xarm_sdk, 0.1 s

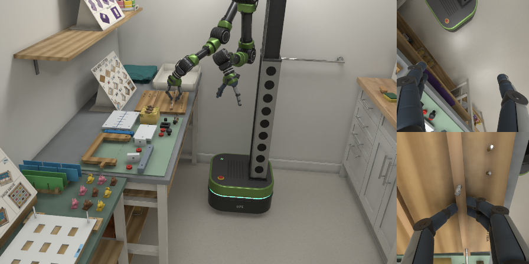R 483 219 42, 2 0 -100, -100 -4 -2, 13, tips 0 -17 145, 12 13 147, -12 13 147. L 137 488 167, 0 -6 -100, -78 62 -4, 126, tips 0 75 145, 12 -74 147, -12 -74 147. Base. Camera 165 2420 949, 6 -89 -46, -100 -9 3
right.set_servo_cartesian([483.3, 218.8, 42.3, -179.1, 0.1, -87.6])
right.set_gripper_position(85)
right.move_thumb(0.0, -16.9, 145.5)
right.move_index(11.5, 12.8, 146.5)
right.move_middle(-11.5, 12.7, 146.6)
left.set_servo_cartesian([137.4, 488.5, 167.3, -177.9, -2.8, -128.5])
left.set_gripper_position(850)
left.move_thumb(0.0, 75.2, 145.4)
left.move_index(11.5, -74.1, 146.5)
left.move_middle(-11.5, -74.1, 146.5)
base.move(0.0, 0.0, 0.0)

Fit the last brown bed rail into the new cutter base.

right.set_servo_cartesian([482.6, 218.9, 36.6, -178.9, 0.3, -87.6])
right.set_gripper_position(1)
right.move_thumb(0.0, -1.7, 140.0)
right.move_index(11.5, -1.0, 140.7)
right.move_middle(-11.5, -0.7, 141.1)
left.set_servo_cartesian([137.2, 488.4, 167.3, -177.9, -2.8, -128.5])
base.move(0.1, 0.1, 0.0)
